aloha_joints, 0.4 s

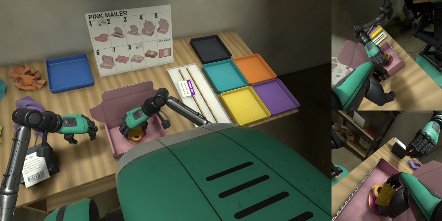R joints 36 26 -44 102 67 -79 -45, 410 -7 844, 0 0 -100, -5 100 0, 61, tips 15 10 124, 21 87 125, 4 86 126, -12 86 121, -27 82 109. L joints 23 44 -11 115 83 -95 -52, 399 195 927, 1 0 -100, -3 100 0, 41, tips 15 -19 124, 21 -75 125, 4 -75 125, -13 -76 122, -27 -78 109. Torso joints 272. Base. Camera 39 103 1654, 45 -29 -84, -35 -93 13
[0.400, 0.765, -0.196, 2.000, 1.453, -1.651, -0.910, 0.43, 0.015, -0.019, 0.124, 0.021, -0.075, 0.125, 0.004, -0.075, 0.125, -0.013, -0.076, 0.122, -0.027, -0.078, 0.109, 0.634, 0.454, -0.759, 1.786, 1.168, -1.387, -0.782, 0.64, 0.015, 0.010, 0.124, 0.021, 0.087, 0.125, 0.004, 0.086, 0.126, -0.012, 0.086, 0.121, -0.027, 0.082, 0.109, 0.272, 0.000, 0.000, 0.000]

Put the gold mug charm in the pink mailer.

[0.400, 0.765, -0.196, 2.000, 1.453, -1.651, -0.910, 0.43, 0.015, -0.019, 0.124, 0.021, -0.076, 0.125, 0.004, -0.075, 0.125, -0.013, -0.076, 0.122, -0.027, -0.078, 0.109, 0.627, 0.455, -0.762, 1.777, 1.166, -1.377, -0.793, 0.48, 0.015, 0.028, 0.122, 0.021, 0.076, 0.125, 0.004, 0.081, 0.125, -0.012, 0.083, 0.121, -0.027, 0.082, 0.109, 0.272, 0.000, 0.000, 0.000]
